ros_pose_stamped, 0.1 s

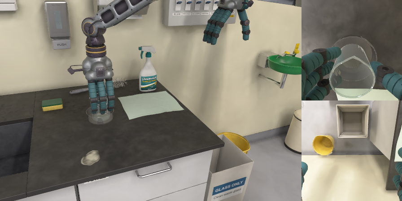R 752 42 1190, 0 0 -100, 0 100 0, 202, tips 0 -119 232, 37 116 235, 0 116 235, -37 116 235. L 715 746 928, 0 0 -100, 100 -1 0, 77, tips 0 54 232, 37 -36 234, 0 -51 235, -37 -36 234. Camera -264 893 1444, 82 -34 -46, -37 -93 3
right_pose: {position: {x: 0.7524, y: 0.0418, z: 1.1900}, orientation: {x: 0.000, y: -1.000, z: 0.001, w: 0.001}}
right_gripper: {position: 0.2017}
right_thumb: {thumb_x: 0.0000, thumb_y: -0.1190, thumb_z: 0.2321}
right_index: {index_x: 0.0368, index_y: 0.1163, index_z: 0.2347}
right_middle: {middle_x: 0.0000, middle_y: 0.1163, middle_z: 0.2347}
right_ring: {ring_x: -0.0368, ring_y: 0.1163, ring_z: 0.2347}
left_pose: {position: {x: 0.7146, y: 0.7461, z: 0.9283}, orientation: {x: 0.710, y: 0.704, z: 0.002, w: 0.001}}
left_gripper: {position: 0.0765}
left_thumb: {thumb_x: 0.0000, thumb_y: 0.0543, thumb_z: 0.2318}
left_index: {index_x: 0.0368, index_y: -0.0355, index_z: 0.2340}
left_middle: {middle_x: 0.0000, middle_y: -0.0506, middle_z: 0.2349}
left_ring: {ring_x: -0.0368, ring_y: -0.0363, ring_z: 0.2340}

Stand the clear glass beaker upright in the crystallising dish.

right_pose: {position: {x: 0.7524, y: 0.0419, z: 1.1900}, orientation: {x: 0.000, y: -1.000, z: 0.000, w: 0.000}}
left_pose: {position: {x: 0.7144, y: 0.7462, z: 0.9280}, orientation: {x: 0.710, y: 0.704, z: 0.003, w: 0.001}}
left_gripper: {position: 0.0828}
left_thumb: {thumb_x: 0.0000, thumb_y: 0.0587, thumb_z: 0.2318}
left_index: {index_x: 0.0369, index_y: -0.0425, index_z: 0.2341}
left_middle: {middle_x: 0.0000, middle_y: -0.0555, middle_z: 0.2350}
left_ring: {ring_x: -0.0369, ring_y: -0.0433, ring_z: 0.2340}
